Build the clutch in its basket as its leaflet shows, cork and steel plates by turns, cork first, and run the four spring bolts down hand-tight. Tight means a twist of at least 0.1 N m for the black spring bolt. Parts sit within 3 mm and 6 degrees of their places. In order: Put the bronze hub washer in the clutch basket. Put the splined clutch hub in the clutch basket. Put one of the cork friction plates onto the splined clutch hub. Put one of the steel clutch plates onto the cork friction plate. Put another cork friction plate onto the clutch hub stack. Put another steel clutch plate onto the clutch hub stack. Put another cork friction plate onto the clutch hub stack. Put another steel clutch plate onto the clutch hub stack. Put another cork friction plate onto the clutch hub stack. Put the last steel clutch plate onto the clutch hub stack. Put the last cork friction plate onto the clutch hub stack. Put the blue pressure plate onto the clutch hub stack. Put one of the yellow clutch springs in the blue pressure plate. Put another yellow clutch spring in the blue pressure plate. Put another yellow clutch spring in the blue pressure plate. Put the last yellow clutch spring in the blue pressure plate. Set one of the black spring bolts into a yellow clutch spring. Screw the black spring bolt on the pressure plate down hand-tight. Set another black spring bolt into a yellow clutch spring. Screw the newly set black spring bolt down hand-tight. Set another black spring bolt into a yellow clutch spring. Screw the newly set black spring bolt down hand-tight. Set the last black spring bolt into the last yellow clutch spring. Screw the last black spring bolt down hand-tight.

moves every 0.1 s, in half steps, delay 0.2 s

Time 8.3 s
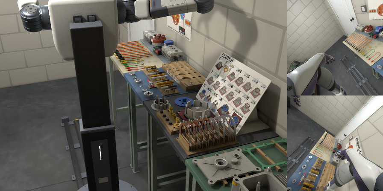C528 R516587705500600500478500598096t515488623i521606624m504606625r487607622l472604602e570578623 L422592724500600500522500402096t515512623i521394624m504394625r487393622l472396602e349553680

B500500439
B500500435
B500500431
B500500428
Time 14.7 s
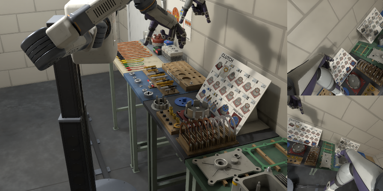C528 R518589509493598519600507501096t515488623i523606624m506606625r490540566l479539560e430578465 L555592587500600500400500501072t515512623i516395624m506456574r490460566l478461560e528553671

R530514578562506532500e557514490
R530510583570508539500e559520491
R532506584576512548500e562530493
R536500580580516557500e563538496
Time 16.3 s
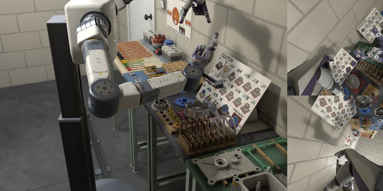C528 R571604549551427545509556582096t515488623i523606624m506606625r490540566l479539560e469620469 L555592587500600500400500501072t515512623i516395624m506456574r490460566l478461560e528553671

R574634486563528626500
R561632471568528624500
R547624465569530618500
R526612469570532609500
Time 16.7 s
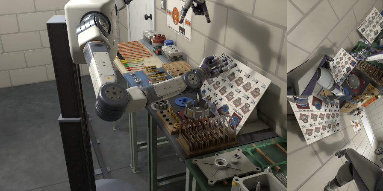C528 R588630548597478510495520598096t515488623i523606624m506606625r490540566l479539560e474626473 L555592587500600500400500501072t515512623i516395624m506456574r490460566l478461560e528553671

R511604474569536604500e523492504
R497594482566538597500e523492504
R488584486560538591500e521490503
R479574492557538585500e519492504
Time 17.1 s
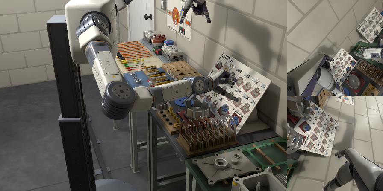C528 R592655542587549495519476595096t515488623i523606624m506606625r490540566l479539560e479626474 L555592587500600500400500501072t515512623i516395624m506456574r490460566l478461560e528553671

R474564496551538579500e519492504
R472554500547538574500e519492504
R471544501542536569500e516494505
R471536501538536565500e514492504
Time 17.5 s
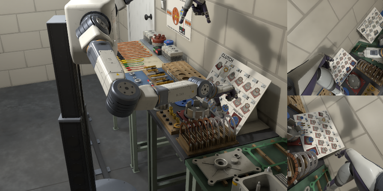C528 R586672541545589504560466573096t515488623i523606624m506606625r490540566l479539560e483624475 L555592587500600500400500501072t515512623i516395624m506456574r490460566l478461560e528553671

R473528502532532556500e512492503
R473522502528528551500e511492502
R477514503523524544500e506496501
R482510503519522535500e506496501
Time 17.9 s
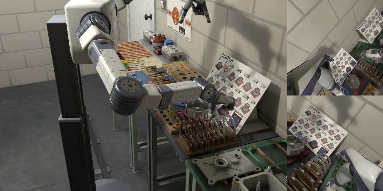C528 R579679542508597522586482548096t515488623i523606624m506606625r490540566l479539560e486622476 L555592587500600500400500501072t515512623i516395624m506456574r490460566l478461560e528553671

R486506503514518527500e506496501
R490504501509512520500e504496500
R496502500505506512500e504496500
R498502499
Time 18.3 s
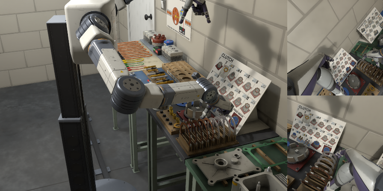C528 R575680543490593534594497534096t515488623i523606624m506606625r490540566l479539560e487621476 L555592587500600500400500501072t515512623i516395624m506456574r490460566l478461560e528553671

hold
hold
L500502500
L504510500
L513524498
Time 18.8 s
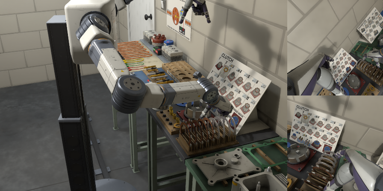C528 R574681543488593536594500533096t515488623i523606624m506606625r490540566l479539560e488621476 L555592587500600500400500501072t515512623i516395624m506456574r490460566l478461560e528553671

L520542498e516534496
L525562496502500501500e524552495
R500500500502500501500 L530580497e526568495
L532598493503502499500e527580493
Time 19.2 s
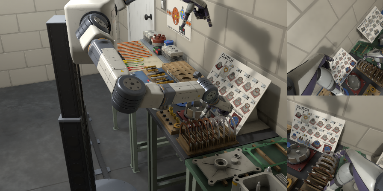C528 R574681543488593536594500533096t515488623i523606624m506606625r490540566l479539560e488621476 L558597587500600500400500501072t515512623i516395624m506456574r490460566l478461560e530556671

R500500500 L529614494e526594495
L523628493503504499500e523606493
L513640489503504499500e517618494
Re502500501 L503646488501506498500e510622492
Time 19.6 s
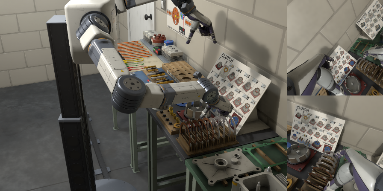C528 R574681543487592536594500533096t515488623i523606624m506606625r490540566l479539560e488621476 L564617586500600502400500502072t515512623i516394624m506456574r490460566l478461560e535571670

L489650487500506500500e500628496
L478650487500508500500e491626495
L464646486500508500500e482626491
L454638484498508499500e474622494
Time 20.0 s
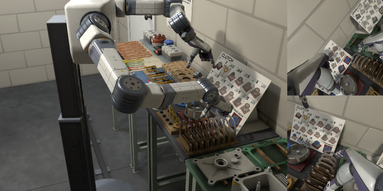C528 R574681543487592536594500533096t515488623i523606624m506606625r490540566l479539560e488621476 L564646584500600503400499506072t515512623i516394624m506456574r490460566l478461560e537595668

L445630483498508499500e466616491
R500500500 L440614483498510499500e462604494
L436602483498510499500e457594493
L438586484497508501500e458582496
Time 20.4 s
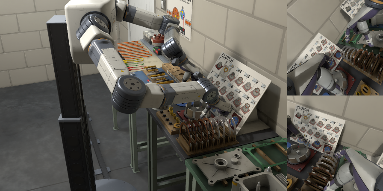C528 R574681543487592536594500533096t515488623i523606624m506606625r490540566l479539560e488621476 L555673581500600503401500512072t515512623i516394624m506456574r490460566l478461560e533619666

L445568486496506500500e463566496
L455552490497506501500e469552498
L466536491e475536499
L478522494498502499500e484522500
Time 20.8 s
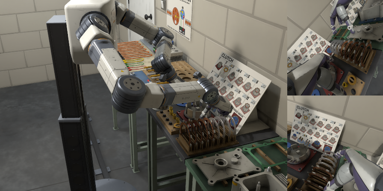C528 R574681543487592536594500533096t515488623i523606624m506606625r490540566l479539560e488621476 L544688578500600501401500517072t515512623i516394624m506456574r490460566l478461560e525635665

L489510498
hold
hold
hold
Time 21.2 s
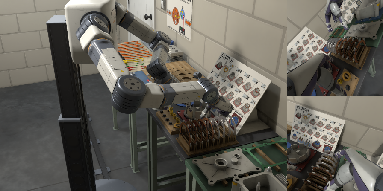C528 R574681543487592536594500533096t515488623i523606624m506606625r490540566l479539560e488621476 L539693577500600500402500519072t515512623i516394624m506456574r490460566l478461560e521641665

L502510501t500491501i500509501
L500520500t500488501i500511501
L500532500t500487501i500513501
L501536498t500488500i500513500
L501542498t500487500i500514500
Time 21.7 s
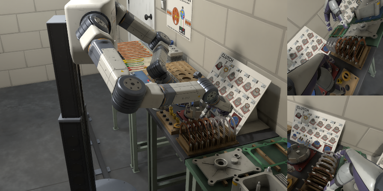C528 R574681543487592536594500533096t515488623i523606624m506606625r490540566l479539560e488621476 L539696577500600500402500519057t515503624i516404625m506456574r490460566l478461560e520641665

L501542498t500492500i500506500
L500542500t500494500i500505500m500500499l500500499
L500542500t500497500m499500500e493510496
L500542500t500501500i500501500m499500500
